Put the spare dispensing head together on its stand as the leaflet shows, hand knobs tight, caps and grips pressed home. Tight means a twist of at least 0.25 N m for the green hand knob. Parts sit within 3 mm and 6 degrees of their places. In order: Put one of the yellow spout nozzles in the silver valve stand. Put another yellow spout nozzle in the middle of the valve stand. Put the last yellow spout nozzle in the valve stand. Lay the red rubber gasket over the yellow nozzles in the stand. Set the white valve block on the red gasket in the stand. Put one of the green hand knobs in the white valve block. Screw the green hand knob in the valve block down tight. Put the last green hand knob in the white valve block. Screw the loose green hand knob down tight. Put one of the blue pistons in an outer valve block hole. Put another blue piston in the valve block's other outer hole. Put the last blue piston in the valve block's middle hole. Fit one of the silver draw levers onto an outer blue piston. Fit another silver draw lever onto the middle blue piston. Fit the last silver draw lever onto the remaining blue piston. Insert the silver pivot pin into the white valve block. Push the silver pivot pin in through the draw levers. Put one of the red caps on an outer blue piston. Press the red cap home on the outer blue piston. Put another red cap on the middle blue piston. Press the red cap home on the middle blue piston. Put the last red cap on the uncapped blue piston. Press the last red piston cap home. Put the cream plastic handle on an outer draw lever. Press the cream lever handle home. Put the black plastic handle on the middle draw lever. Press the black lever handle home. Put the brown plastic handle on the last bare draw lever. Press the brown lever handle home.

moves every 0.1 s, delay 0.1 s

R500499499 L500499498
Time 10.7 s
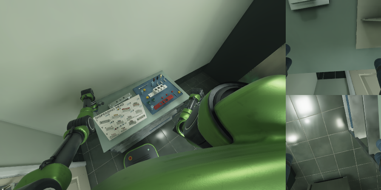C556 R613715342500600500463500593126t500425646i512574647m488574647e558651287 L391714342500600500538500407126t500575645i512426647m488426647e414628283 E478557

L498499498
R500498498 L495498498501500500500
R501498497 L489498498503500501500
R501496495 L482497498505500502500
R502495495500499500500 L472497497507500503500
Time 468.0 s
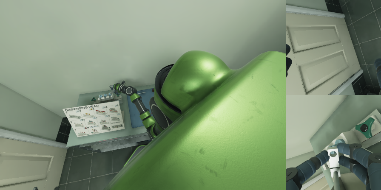C555 R430674386443574536573565480010t500486645i512514646m488514646e519658290 L356703210435571527565571472126t500575645i512426647m488426647e467657195 E448555

R472497502502484483500
R472497501501485483500
R473497500501485482500
R473498498500486482500
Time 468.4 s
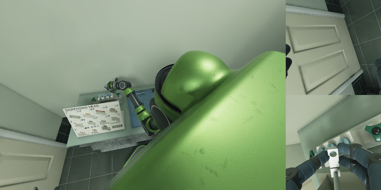C555 R420675384453584528587550496010t500486645i512514646m488514646e511657299 L357704207435571527565571473126t500575645i512426647m488426647e468659193 E448555

R473499497499487481500
R472500496499487481500
R471501495498488480500t500512495i500490497m500486494
R471501494497488480500
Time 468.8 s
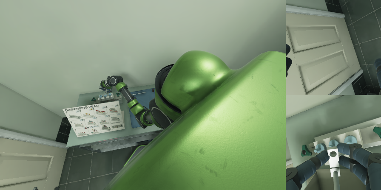C555 R411676383469593521595530509010t500486645i512514646m488514646e500652309 L357704207435571527565571473126t500575645i512426647m488426647e468659193 E448555

R470501494496489480500
R469501495495490481500
R466508494492491482500
R466514494490493483500
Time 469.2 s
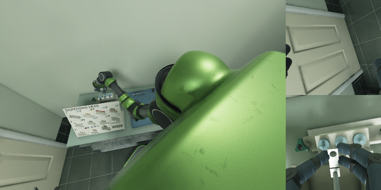C555 R402678381488598513598509520010t500486645i512514646m488513646e486643318 L357704207435571527565571473126t500575645i512426647m488426647e468659193 E448555

R474519493489495485500
R485519494490497488500
R495515496492499492500
R499510498494499495500
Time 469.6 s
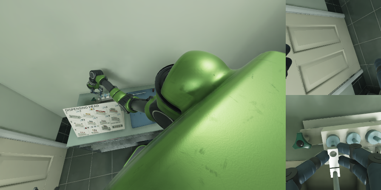C555 R395684379503600502597497524010t500486645i512514646m488513646e476633325 L358704207435571527565571473126t500575645i512426647m488426647e469658193 E448555

hold
hold
hold
hold
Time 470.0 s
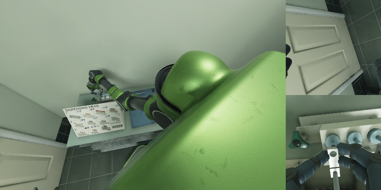C555 R395686379505600499597495525010t500486645i512514646m488513646e474631326 L357704207435571527565571473126t500575645i512426647m488426647e469658193 E448555

hold
R502500500
R502501500499500499500
R502503501498499499500
R501503501498499499500
R501502501
